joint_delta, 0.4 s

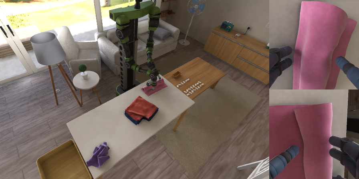R joints -13 10 90 -4 -86 -165, 477 -131 843, -44 2 -90, -90 3 44, 51, tips 0 -35 145, 12 33 147, -12 33 146. L joints -39 -19 104 -61 -41 -108, 442 48 820, 46 0 -89, 89 0 46, 74, tips 0 46 145, 12 -45 146, -12 -45 147. Torso joints 672. Base. Camera 1259 -1082 2140, -49 45 -75, 63 78 5

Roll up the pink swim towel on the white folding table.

R460360665423665550524t500489500i500513500m500512500 L500500500500500500501t500500500i500500500m500500500 B500500500
